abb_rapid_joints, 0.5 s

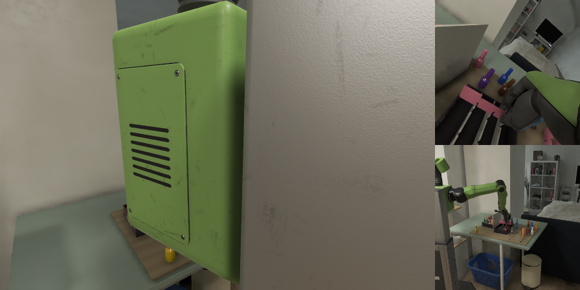R joints -56 116 101 -24 128, 475 -480 918, 6 -5 -100, 95 -29 8, 0, tips 15 38 124, 24 52 125, 6 54 125, -10 42 58. Torso joints 746. Base. Camera -127 218 1310, 59 -78 -22, -80 -60 0
MoveAbsJ [-56.1,115.7,100.6,-24.3,128.1], vmax, fine, tool0;
g_MoveTo 0.0;
Set_thumb [15.3,38.1,124.2];
Set_index [23.9,52.2,125.4];
Set_middle [6.4,53.8,125.1];
Set_ring [-9.8,42.2,58.2];
Set_torso [745.6];
Set_base [0.0,0.0,0.0];

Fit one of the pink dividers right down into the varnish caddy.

MoveAbsJ [-56.2,115.8,100.6,-24.3,128.2], vmax, fine, tool0;
g_MoveTo 0.3;
Set_thumb [16.1,42.4,123.0];
Set_index [22.4,49.3,124.3];
Set_middle [6.1,52.1,124.4];
Set_torso [724.2];
